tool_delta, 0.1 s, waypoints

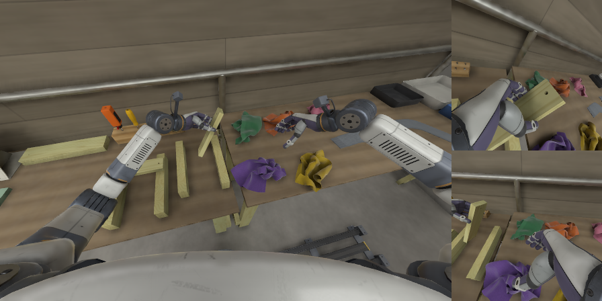R 215 420 397, -54 83 -11, -5 10 99, 81, tips 15 -1 124, 21 95 126, 4 95 125, -12 96 122, -28 96 106. L -59 453 493, 88 48 -1, 13 -27 -95, 57, tips 15 -12 124, 21 -85 126, 4 -85 125, -12 -84 122, -28 -80 109. Base. Head 0 52. Camera 684, 0 79 62, 100 0 0

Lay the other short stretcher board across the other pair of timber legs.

R476482491498477490501t500499500i500500500m501501500r500500500l500499500 L482489501507475501485t504449481i499531494m500519496r500507499l500500500 E499500
